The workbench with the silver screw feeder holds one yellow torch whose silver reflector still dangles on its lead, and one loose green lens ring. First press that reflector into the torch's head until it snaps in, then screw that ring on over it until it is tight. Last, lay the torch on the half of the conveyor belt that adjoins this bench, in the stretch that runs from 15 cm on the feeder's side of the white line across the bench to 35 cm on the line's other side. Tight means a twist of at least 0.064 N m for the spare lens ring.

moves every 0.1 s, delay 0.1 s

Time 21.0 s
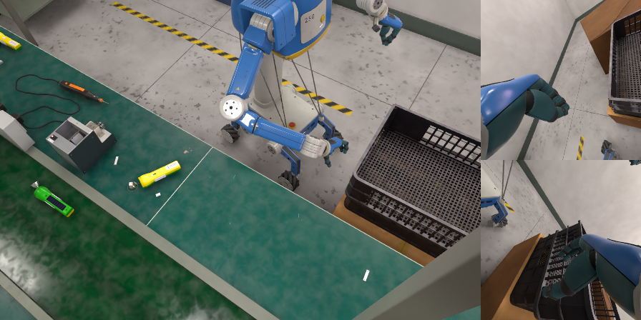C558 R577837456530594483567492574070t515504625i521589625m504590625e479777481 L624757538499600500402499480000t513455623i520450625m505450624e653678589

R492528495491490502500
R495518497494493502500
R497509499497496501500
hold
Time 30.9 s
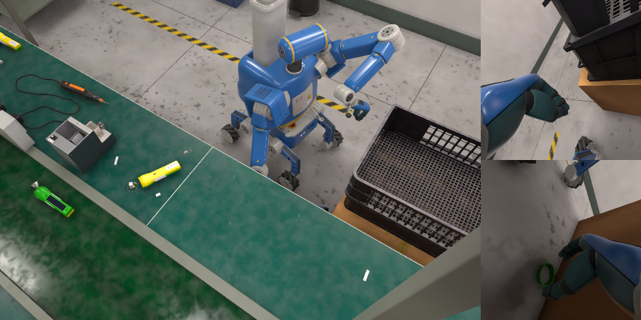C558 R583991450530593478558501581070t515504625i521589625m504590625e501911484 L625878538499600500402499480000t513455623i520450625m505450624e653799589

R504517498
R503513498
R501509499
R502505498
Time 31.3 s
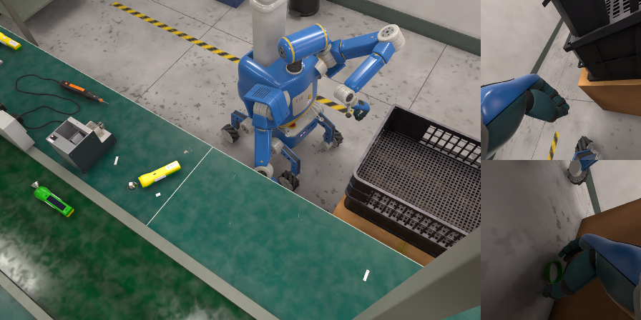C558 R585997450530593478558500581070t515504625i521589625m504590625e506912485 L625878538499600500402499480000t513455623i520450625m505450624e653799589

hold
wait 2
Rt500503500i500495500m500495500
hold
Rt500503500i500495500m500495500
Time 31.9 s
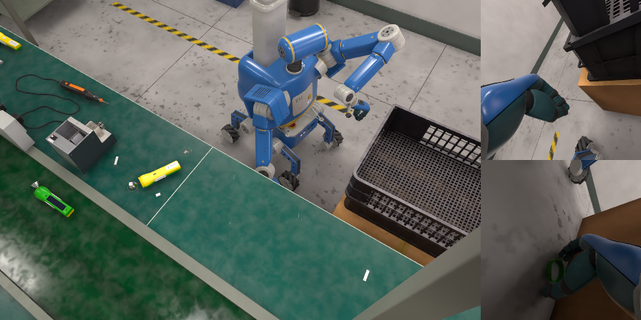C558 R585997449530593478558500581068t515505625i521589625m504587625e507912485 L625878538499600500402499480000t513455623i520450625m505450624e653799589

Rt500503500i500494500m500495500
Rt500503500i500494500m500495500
Rt500503500i500494500m500495500
R499500500t500503500i500494500m500495500
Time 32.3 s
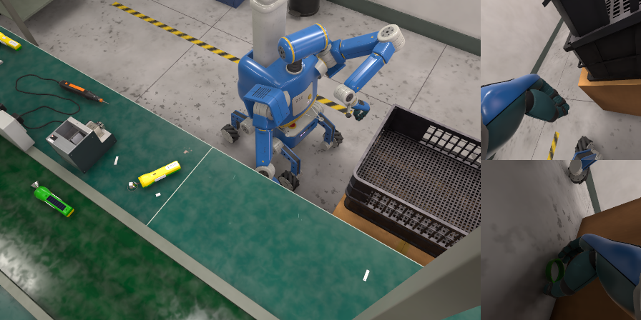C558 R585997449530593478558500581060t515508625i521585625m504581625e507912485 L625878538499600500402499480000t513455623i520450625m505450624e653799589

Rt500503500i500494500m500495500
Rt500504500m500495500
Rm500495500
Rt500504500i500495500m500495500
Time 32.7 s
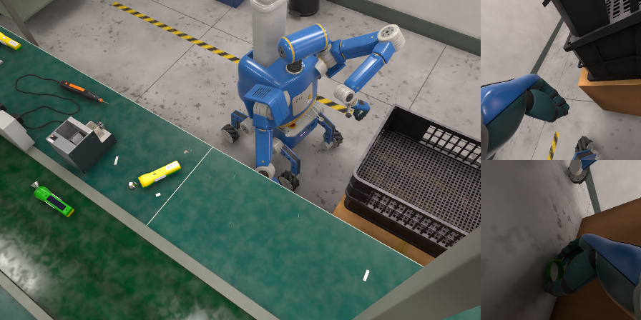C558 R585997449530593478558500581052t515512625i521583625m504576626e507912485 L625878538499600500402499480000t513455623i520450625m505450624e653799589

Rt500499500m500500499
Rt500500499i501499500m500499499
Rt500508499i500496500m500497499
Rt500517498i500491499m500494499
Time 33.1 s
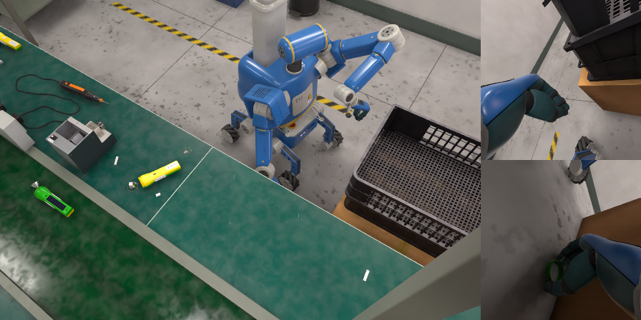C558 R585997449530593478558500581052t516512624i521582625m504575625e507912485 L625878538499600500402499480000t513455623i520450625m505450624e653799589

Rt501521497i500487498m500492498
Rt500518498i500488499m500490498
Rt500519497i500490499m501486497
R499498500
R499496500
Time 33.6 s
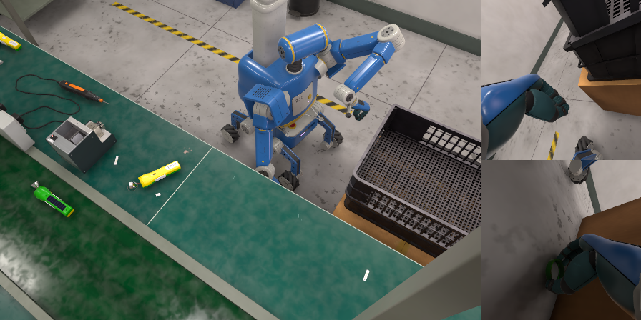C558 R585997449530593478558500581045t516515624i520576625m504575626e507912485 L625878538499600500402499480000t513455623i520450625m505450624e653799589

R499492500i500492499
R499486501
R496479502
R494471505
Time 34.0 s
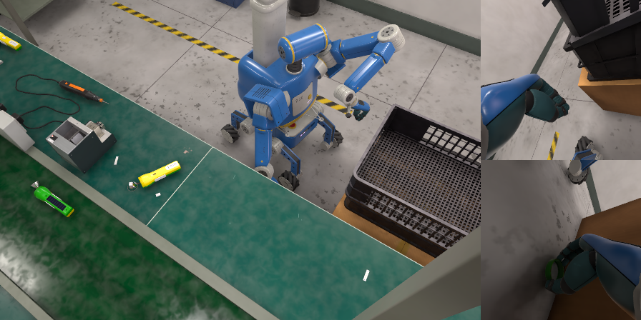C558 R584995449530593478558501581045t516515624i521576625m504575626e503912485 L625878538499600500402499480000t513455623i520450625m505450624e653799589

R490463507e467487493
R488457509
R485453511
R485452511
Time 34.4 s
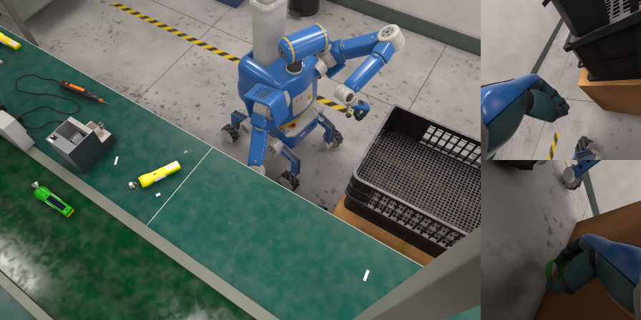C558 R581981452530593477558501581045t516515624i521575625m504575626e490906483 L625878538499600500402499480000t513455623i520450625m505450624e653799589

R485454509
R487461508
R490469507
R493478506
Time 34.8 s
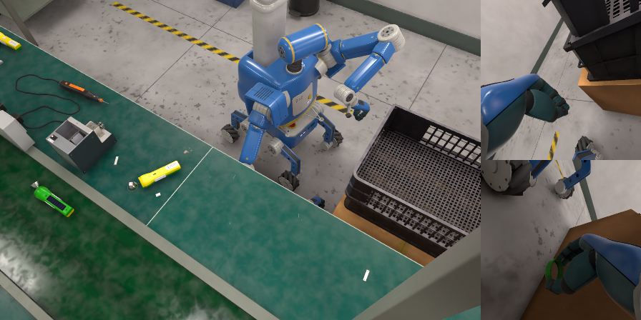C558 R576965456530593477558501581045t516515624i521575625m504575626e479899482 L625878538499600500402499480000t513455623i520450625m505450624e653799589

R496486503
R498492501
hold
hold
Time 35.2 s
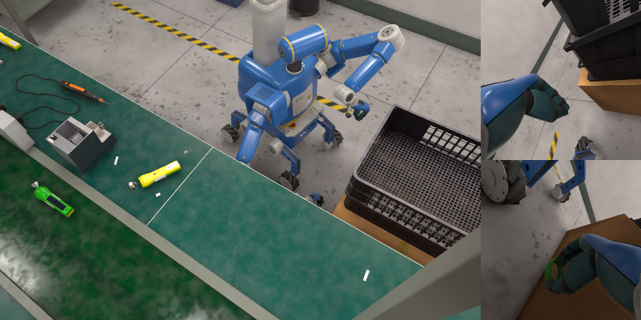C558 R574960457530593478558501581045t516515624i521575625m504575626e477898482 L625878538499600500402499480000t513455623i520450625m505450624e653799589

hold
hold
hold
R500499500
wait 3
R500497500 L500498501
R500495500 L500496501
R500492500e500492499 L500492501e500493500
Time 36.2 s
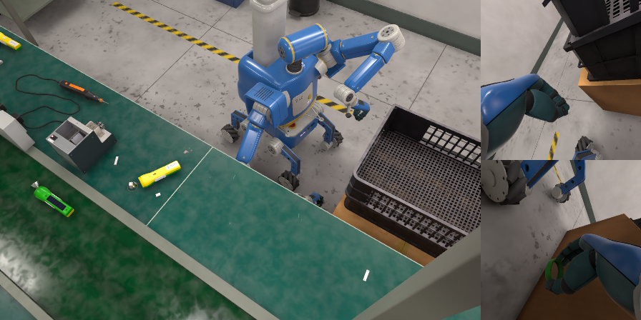C558 R574960457530593478558501581045t516515624i521575625m504575626e477898481 L625878538499600500402499480000t513455623i520450625m505450624e653799589

R500488500e500487499 L500488500e500489499
R500484500e501483499 L500484500e500484498
R500481500t499520496e500482500 L500482501e500483499
R500477500e500479500 L500478501e500479500
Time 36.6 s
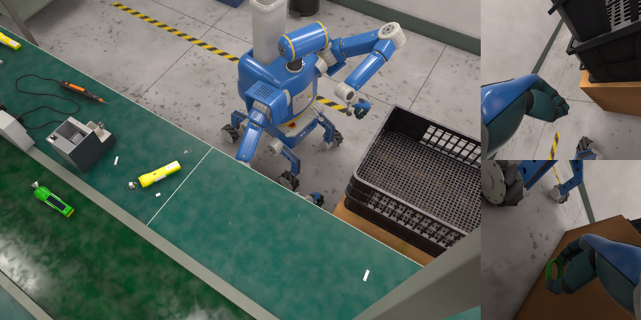C558 R574956457530593478558501581045t516515624i521575625m504575626e477892481 L625874538499600500402499480000t513455623i520450625m505450624e652794589

R500474500e500477500 L500474501e500477500
R500471500e499475500 L500472501e500475501
R500469500e499474499 L500470501e500474502
R500470501e499474499 L500471501e500475501
